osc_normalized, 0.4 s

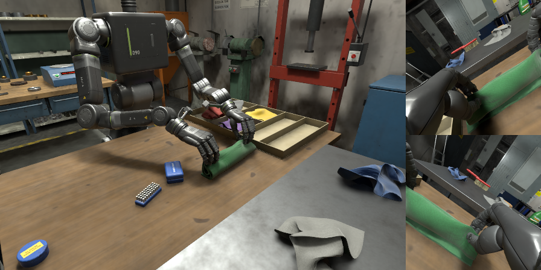R 575 -96 859, 40 19 -90, 90 11 43, 2, tips 18 43 121, 19 62 126, 4 60 126, -13 54 122, -27 55 110. L 570 88 858, 41 -19 -89, -90 11 -43, 5, tips 19 -42 122, 22 -63 127, 4 -60 126, -13 -55 123, -28 -55 109. Base. Camera 1051 -616 1272, -64 64 -42, 71 70 -2

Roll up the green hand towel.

[-0.143, 0.001, -0.045, 0.023, -0.169, 0.005, 1.00, 0.000, 0.000, 0.000, 0.000, 0.000, 0.000, 0.000, 0.000, 0.000, 0.000, 0.000, 0.000, 0.000, 0.000, 0.000, -0.127, 0.001, -0.042, -0.026, -0.168, -0.002, 1.00, 0.003, -0.007, -0.002, 0.000, 0.000, 0.000, 0.000, 0.000, 0.000, 0.000, 0.000, 0.000, 0.001, 0.006, 0.000, 0.000, 0.000, 0.000]
